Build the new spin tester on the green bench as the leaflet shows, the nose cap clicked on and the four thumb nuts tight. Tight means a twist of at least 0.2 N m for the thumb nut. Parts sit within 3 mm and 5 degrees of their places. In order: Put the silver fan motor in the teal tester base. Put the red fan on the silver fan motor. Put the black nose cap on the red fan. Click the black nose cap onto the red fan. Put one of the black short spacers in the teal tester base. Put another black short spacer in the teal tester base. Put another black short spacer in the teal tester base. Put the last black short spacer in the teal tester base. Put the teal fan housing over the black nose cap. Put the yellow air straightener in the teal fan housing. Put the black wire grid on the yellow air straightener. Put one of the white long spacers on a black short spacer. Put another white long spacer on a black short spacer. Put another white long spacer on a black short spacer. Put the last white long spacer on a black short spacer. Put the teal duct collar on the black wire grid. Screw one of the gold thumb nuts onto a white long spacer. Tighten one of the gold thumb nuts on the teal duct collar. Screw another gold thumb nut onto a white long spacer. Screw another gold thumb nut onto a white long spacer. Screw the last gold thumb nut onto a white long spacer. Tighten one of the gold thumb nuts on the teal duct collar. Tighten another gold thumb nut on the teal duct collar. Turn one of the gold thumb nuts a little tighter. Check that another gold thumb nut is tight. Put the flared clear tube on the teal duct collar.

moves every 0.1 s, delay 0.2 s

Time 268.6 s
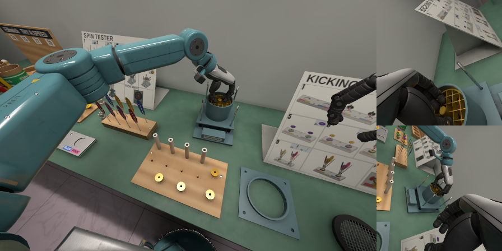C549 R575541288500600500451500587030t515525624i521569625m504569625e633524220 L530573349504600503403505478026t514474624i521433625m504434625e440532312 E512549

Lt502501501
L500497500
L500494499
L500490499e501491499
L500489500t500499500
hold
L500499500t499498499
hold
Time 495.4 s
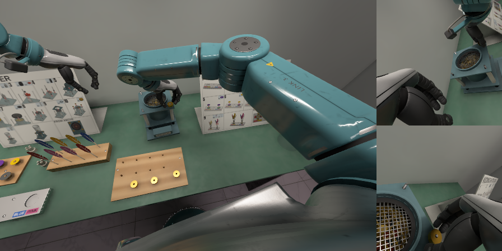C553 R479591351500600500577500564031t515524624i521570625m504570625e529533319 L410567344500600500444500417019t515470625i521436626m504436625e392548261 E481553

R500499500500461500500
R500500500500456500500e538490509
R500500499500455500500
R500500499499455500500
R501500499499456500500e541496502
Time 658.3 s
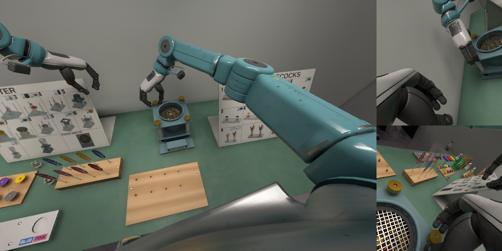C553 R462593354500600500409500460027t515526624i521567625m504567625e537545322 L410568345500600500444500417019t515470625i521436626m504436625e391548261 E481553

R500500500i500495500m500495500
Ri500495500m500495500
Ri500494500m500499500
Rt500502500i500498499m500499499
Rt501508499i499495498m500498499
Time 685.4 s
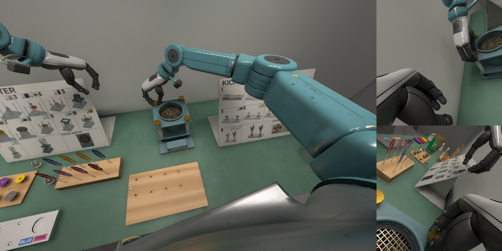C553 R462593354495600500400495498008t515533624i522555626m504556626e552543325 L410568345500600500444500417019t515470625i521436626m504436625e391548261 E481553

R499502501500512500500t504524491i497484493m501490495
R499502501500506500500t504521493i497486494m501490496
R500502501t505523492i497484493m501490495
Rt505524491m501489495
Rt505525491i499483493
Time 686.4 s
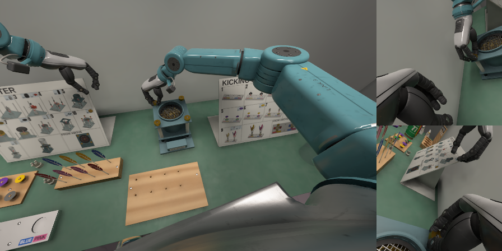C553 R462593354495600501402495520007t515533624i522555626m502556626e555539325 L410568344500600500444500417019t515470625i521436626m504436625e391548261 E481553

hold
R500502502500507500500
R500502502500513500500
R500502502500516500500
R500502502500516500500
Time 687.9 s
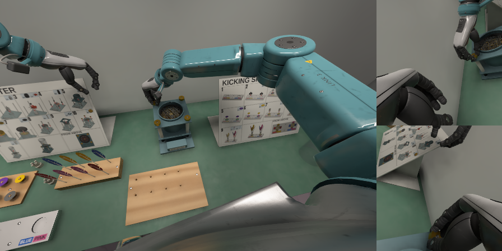C553 R462593354496600503415495553008t515533624i521555626m503557626e555535325 L410568344500600500444500417019t515470625i521436626m504436625e391548262 E481553

hold
hold
hold
hold
hold
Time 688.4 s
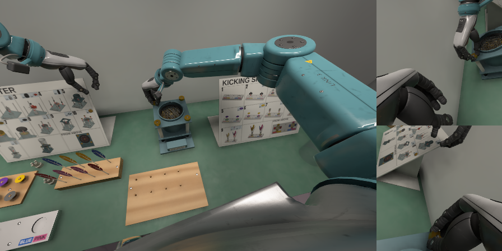C553 R462593354496600503415495553008t515533624i521555626m503556627e555534325 L410568344500600500444500417019t515470625i521436626m504436625e391548261 E481553

hold
hold
hold
hold
R500502501
hold
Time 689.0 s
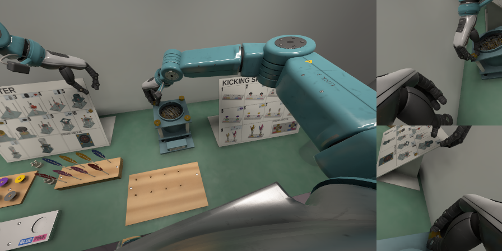C553 R462593354496600503415495553008t515533624i521555626m503556627e555534325 L410568344500600500444500417019t515470625i521436626m504436625e391548261 E481553

R500502501500504500500
R500502501500510500500
R500502501500514500500
R500502501500515500500
R501502501500515500500
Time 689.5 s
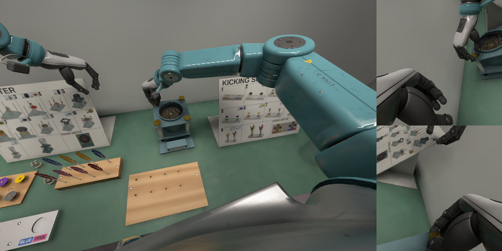C553 R462593354496600503420495560008t514533624i521554626m503557627e554534325 L410568344500600500444500417019t515470625i521436626m504436625e391548261 E481553

R501502501500515500500
R501502501500515499500
R501503501500515499500e489498499
R501503501500511500500t507525491m502487494
R501502501500506500500
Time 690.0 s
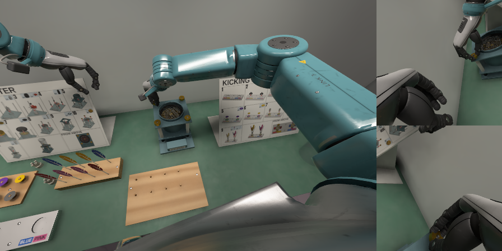C553 R462593354497600504439495579007t510533624i521554626m503558627e551534325 L410568344500600500444500417019t515470625i521436626m504436625e391548261 E481553

R502502501500502499500
hold
hold
hold
hold
hold
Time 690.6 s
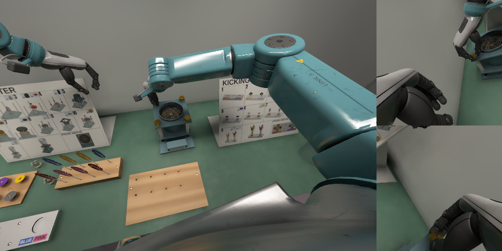C553 R462593354497600505445494584007t509534624i521553625m503558627e549534325 L410568344500600500444500417019t515470625i521436626m504436625e391548261 E481553

hold
hold
Ri499483493
hold
hold
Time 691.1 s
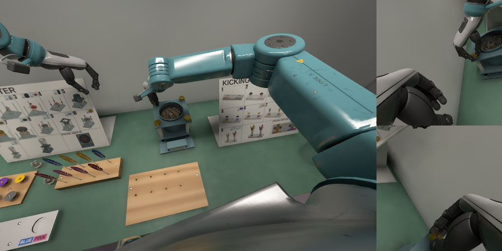C553 R462593354497600505445494584007t509534624i521553625m503559627e549534325 L410568344500600500444500417019t515470625i521436626m504436625e391548261 E481553

R504503502
Rt509526491
hold
hold
hold
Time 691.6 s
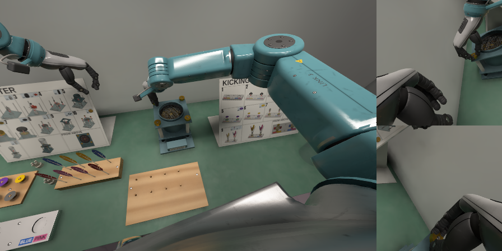C553 R461593354497600505445494583008t509533624i518553626m503558627e549534325 L410568344500600500444500417019t515470625i521436626m504436625e392548261 E481553

hold
hold
Rt506518495i502489495m501492496
Rt502505499i501499499m501498499
Rt501500500i500504500m500502500
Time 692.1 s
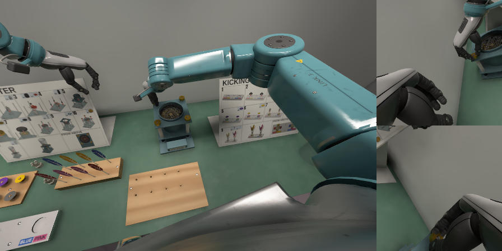C553 R461593354497600505445494583008t510533624i518554626m503558627e549534325 L410568344500600500444500417019t515470625i521436626m504436625e392548261 E481553

Rt501497500i499505500m501503499
Rt503496500i499505499m501504499
Rt504492500i500509499m501508499
Rt504494500i501507499m501506499
Rt503497500i501504499
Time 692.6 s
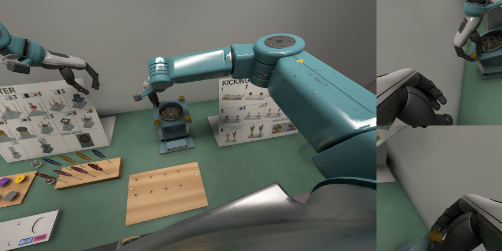C553 R462593354497600505446494584019t511529625i520562626m503562627e549534325 L410568345500600500444500417019t515470625i521436626m504436625e391548261 E481553

Ri501501500
Rt501502500
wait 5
R500502501
R500502502
hold
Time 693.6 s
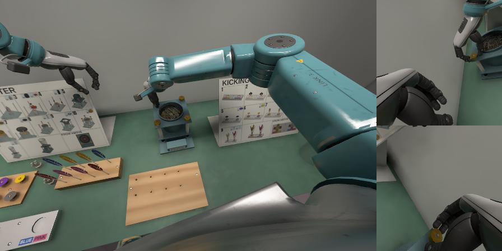C553 R462593354498600505446495584027t515526624i521568625m504568626e549534325 L410568344500600500444500417019t515470625i521436626m504436625e391548261 E481553

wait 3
Rt500504500i500495500m500495500
Rm500494500
Rt500504500i500494500m500494500
Rt500504500i500494500m500494500
Rt500504500i500494499m500494499
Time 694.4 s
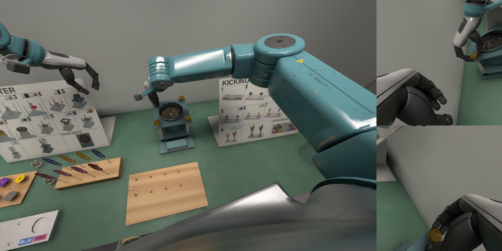C553 R462593355498600505446495584021t515528624i521565626m504564626e549534325 L410568344500600500444500417019t515470625i521436626m504436625e391548261 E481553

Rt500505500i500493499m500493499
Rt500505500i500493499m500494499
Rt500503500i500499500m500494500
Rt501501499m500494499
Rt501510497i500492497m501497498
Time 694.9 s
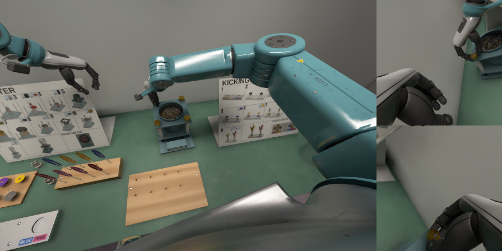C553 R462593355498600505446494584013t515530625i521560626m504557626e549534325 L410568344500600500444500417019t515470625i521436626m504436625e391548261 E481553

Rt502520494i499485495m501494497
Rt503528490i498479492m501491495
Rt504528489
hold
Rt505525490m501496498
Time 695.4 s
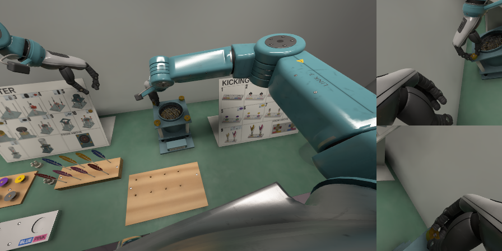C553 R463593355498600505446495584007t513533624i521559626m504552624e549534325 L410568344500600500444500417019t515470625i521436626m504436625e391548261 E481553

hold
Rt506525490
Ri501478491
Rm500496497
Rt507525490
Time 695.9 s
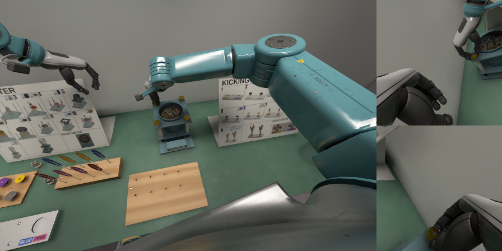C553 R463593355498600505446495584005t511535623i519560626m504550624e549534325 L410568344500600500444500417019t515470625i521436626m504436625e391548261 E481553

hold
Rm501496498
hold
hold
R497501499500505501500
R497501499500511500500t507526490
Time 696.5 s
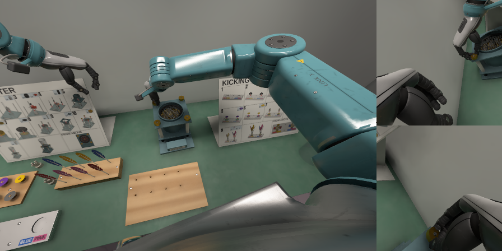C553 R463593355498600505446495584005t511535623i518560626m504549623e549534325 L410568344500600500444500417019t515470625i521436626m504436625e391548261 E481553

R497501498500514500500
R497501499500515500500
R497501499500514501500
R497501499500513500500
R497501499500509500500
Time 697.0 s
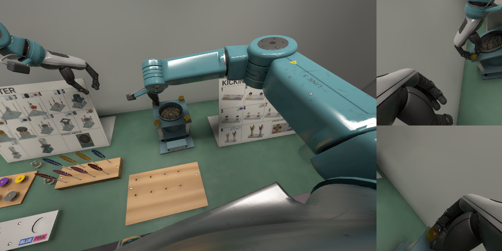C553 R463593355499600505464495593004t509536623i519560626m504550623e545534324 L410568345500600500444500417019t515470625i521436626m504436625e391548261 E481553

hold
Rm501494497
hold
hold
hold
hold
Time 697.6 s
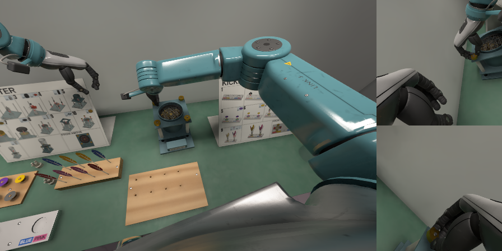C553 R463593354499600506474494596004t509536623i519560626m504551624e542535324 L410568344500600500444500417019t515470625i521436626m504436625e391548261 E481553

hold
hold
Rt508523492i501479492m500495497
Rt504510497i501490497m500500499
Rt502500501i500499500m500504501
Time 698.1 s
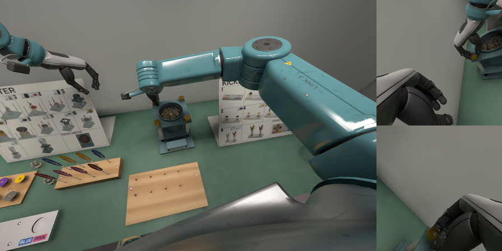C553 R463593354499600505474495596004t509536623i519560626m504550624e542535324 L410568344500600500444500417019t515470625i521436626m504436625e391548261 E481553

Rt502498500i499501499m500506501
Rt503497500i499502499m500507500
Rt503495500i500504499m500508500
Rt504491500i500507499m500512500
Rt504494501i501505500m501509501
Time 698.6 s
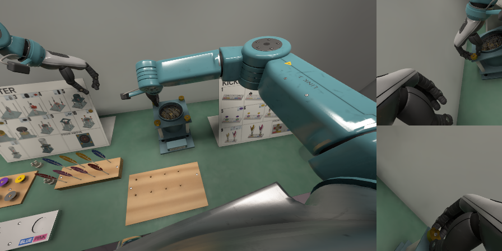C553 R463593354499600506474494596012t510533624i520563626m503557625e542535324 L410568345500600500444500417019t515470625i521436626m504436625e391548261 E481553

Ri501502500
Rt502500500
Rt501501500i500499500
hold
hold
R499501501
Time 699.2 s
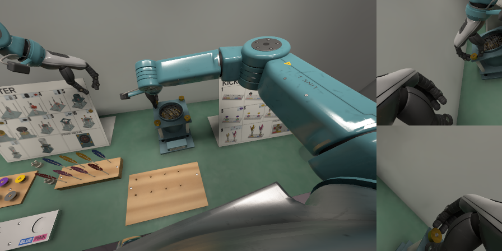C553 R462593354499600505474495596027t515526624i521568626m504568625e542535324 L410568344500600500444500417019t515470625i521436626m504436625e391548261 E481553

hold
R499501501
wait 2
Rt501501500i500497500m500498500
Rt501504500i500494500m500495500
Ri500494500m500495500
Rt500504500i500494500m500495500
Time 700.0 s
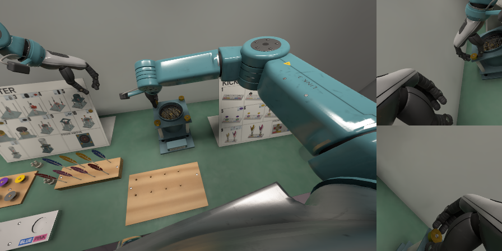C553 R462593354499600505474495596026t515526624i521567626m504568625e541535324 L410568344500600500444500417019t515470625i521436626m504436625e391548261 E481553

Rt500504500i500493500m500495500
Rt499504500i500493500m500494500
Rt499504500i500499499m500494499
Rt499501499i500496498m500498499
Rt500511497i499489497m500496498
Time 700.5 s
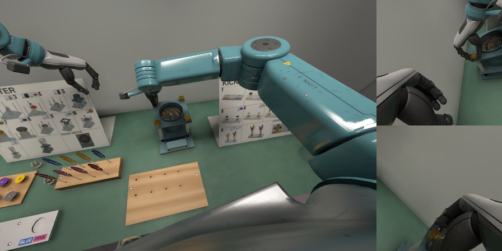C553 R462593354499600505474495596014t516531624i521559626m504560626e541535324 L410568344500600500444500417019t515470625i521436626m504436625e391548261 E481553

Rt501520493i499483494m501493496
R500501500t502526490i499480492m501490496
Rm501491496
Ri496487494
R502500502500503500500i495494497m500488495
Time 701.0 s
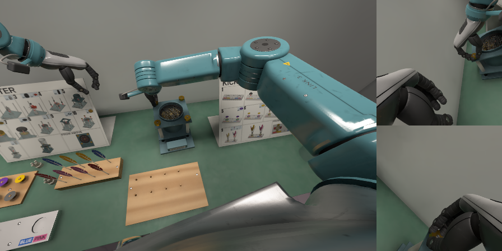C553 R461593354499600505474495596004t517535623i525549623m504559625e541535323 L410568344500600500444500417019t515470625i521436626m504436625e391548261 E481553

R502500502500509500500m500487494e493497498
R504500503500513500500i498490496m501485494
R505500503500515500500i498489495m502487495
R506500503500516499500
R506501503500516499500t498515494i499487494m502485494
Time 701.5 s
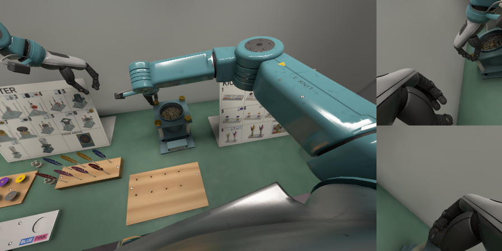C553 R461593354499600505485495599000t520543621i521549624m503562627e538535323 L410568345500600500444500417019t515470625i521436626m504436625e392548261 E481553

R506501502500513500500
hold
Rt499515494
Ri501486493
Rm500484493
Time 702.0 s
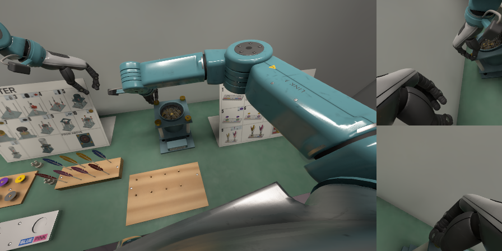C553 R460593354499600506504494600000t519544621i518549624m505562627e533536321 L410569345500600500444500417019t515470625i521436626m504436625e392548261 E481553

Rt499512495i501488495m500487495
Rt499505498i500496498m500495498
Rt499500500i498500500m500501500
Rt498495501i496503499m500501499
Rt498491502i498507500m500502499
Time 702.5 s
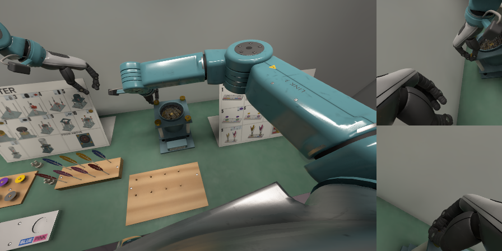C553 R461593354500600506504494600000t520545621i522552625m504564627e533536321 L410569345500600500444500417019t515470625i521436626m504436625e392548261 E481553

Rt497485502i499516501m500504498
Rt497486502i500516500m500505498
Ri501512499m500502499
Rt498494501i501503500m500499500
hold
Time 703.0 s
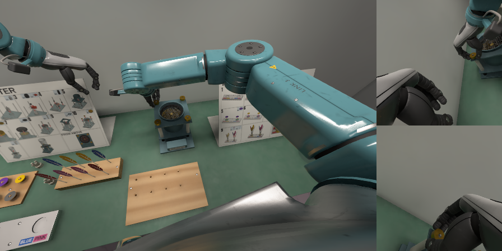C553 R462593354500600506505494600025t517529624i520568625m504570625e533536321 L410568345500600500444500417019t515470625i521436626m504436625e391548261 E481553

Rm500499500
R500501500i501499500
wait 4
R501500500500496500500
R502498500500492500500
R503497500500487500500
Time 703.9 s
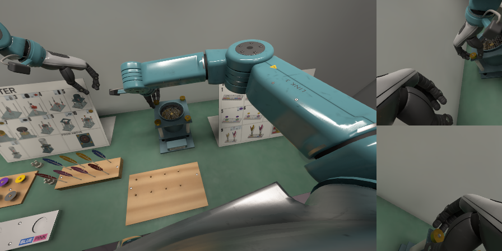C553 R462593354500600506505494600029t515525624i521569626m504570626e533536321 L410568345500600500444500417019t515470625i521436626m504436625e391548261 E481553

R503496500500482500500e519493505
R503496500500480500500
R503496501500481500500
R502498501500481500500
R501499501500481500500
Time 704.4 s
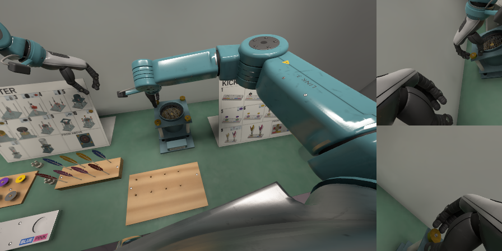C553 R463592354499600505479495598029t515525624i521569626m504569626e541534323 L410569345500600500444500417019t515470625i521436626m504436625e391548261 E481553

R501500500500480500500
R501500500500480500500
R501500500499481500500
R501500500499481500500e513498501
R501500501500481501500
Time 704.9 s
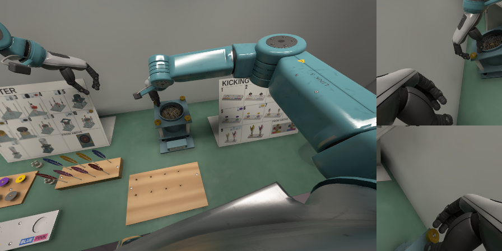C553 R464591355498600505446494584029t515525624i521569626m504569626e550534325 L410569345500600500444500417019t515470625i521436626m504436625e391548261 E481553

R500500501500481501500
R500500501500481500500
R501500501500480500500
R501500500500480500500
R501500501500481500500
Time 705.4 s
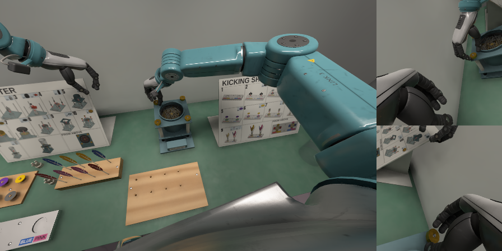C553 R464591355496600504421495561029t515525624i521569626m504569626e556534325 L410568345500600500444500417019t515470625i521436626m504436625e391548261 E481553

R500500501500481500500
R500500500500480500500
R500500500500480500500
R500500500500480500500
R500500501500480500500
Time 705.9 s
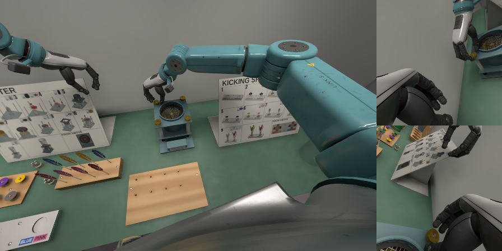C553 R464591355495600502404495529029t515525624i521569626m504569626e557537325 L410568345500600500444500417019t515470625i521436626m504436625e391548261 E481553

R500501501500480499500
R500502501500481499500
R500503500500481500500
R500503501500480500500
R500504501500481500500
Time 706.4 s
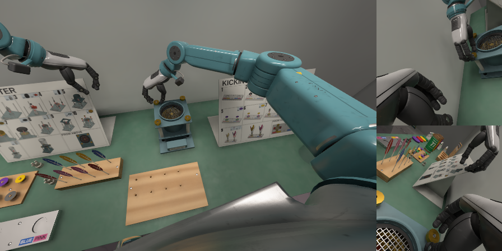C553 R464591355495600500400495493029t515525624i521569626m504569626e552542325 L410568345500600500444500417019t515470625i521436626m504436625e391548261 E481553

R500504500500485500500
R500504500500489500500
R500502500501494500500
hold
hold
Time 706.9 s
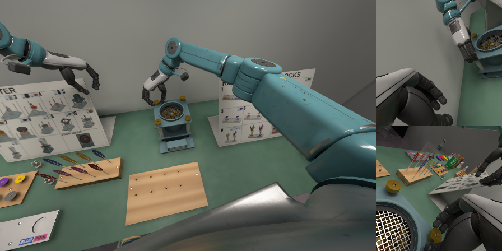C553 R464593356495600498407494464029t515525624i521569626m504569626e542545323 L410568345500600500444500417019t515470625i521436626m504436625e391548261 E481553

R500501501500500499500
hold
hold
hold
hold
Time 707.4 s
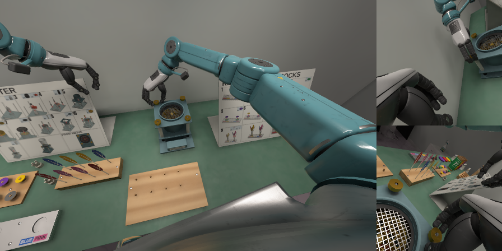C553 R464593356496600499407495462029t515525624i521569626m504569626e541545323 L410568345500600500444500417019t515470625i521436626m504436625e391548261 E481553

R500502500
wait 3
Rt500503500i500496500m500497500
Rt500508500i500494500m500491500
Rt500510500i500494500m500494500
Rt500505500i500493500m500494500
Rt500505499m500495499
Rt500512496i499490497m500494498
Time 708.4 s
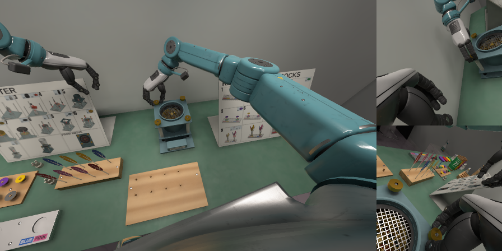C553 R464593356496600499407496462019t515530625i522565626m504564626e541545323 L410568345500600500444500417019t515470625i521436626m504436625e391548261 E481553

Rt502525491i499483493m500490496
Rt502527489i498481492m500489495
Rt501524490i498484493m501490496
Rt500521491i499486494m501491496
Rt499518493i500487495m501492497
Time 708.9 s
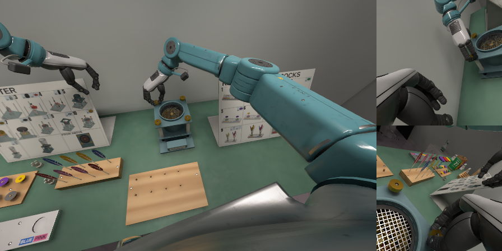C553 R464593355496600499407496462008t518536624i521558625m504560625e541545323 L410568345500600500444500417019t515470625i521436626m504436625e391548261 E481553

Rt498516494i500488496
Rt497513495i499492497m501492497
R499501504t497512496i499493498
Rt497510497i499494498m500492497
Rt495497501i499503501m500497499
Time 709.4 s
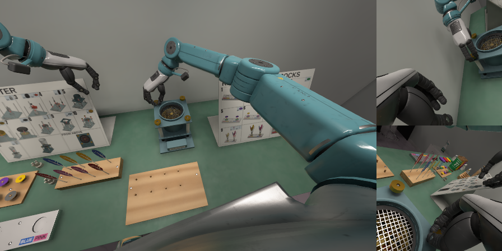C553 R464593355496600498408495462004t520539623i522555624m504561626e541545323 L410568345500600500444500417019t515470625i521436626m504436625e391548262 E481553

Rt495502499i499499499m500495498
Rt496507498i499495499m501494498
Rt498508498i499494498
hold
Rt498506498i499496498
Rt497504499i499497499m500495498
